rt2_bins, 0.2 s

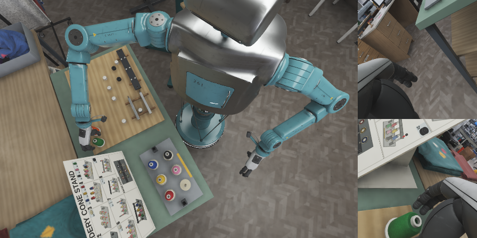R 521 -442 66, 0 0 -100, 100 6 0, 58, tips 15 10 124, 22 83 125, 4 83 125. L 295 324 -14, 0 0 -100, -100 0 0, 96, tips 15 12 123, 21 -106 124, 4 -106 125. Base. Camera 477 44 928, -27 -15 -95, -41 91 -3

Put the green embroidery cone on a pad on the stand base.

0 128 128 124 128 128 128 102 128 128 128 128 128 128 128 128 128 128 128 128 128 128 128 0 128 128 128 128 128 128 128 128 128 128 128 128
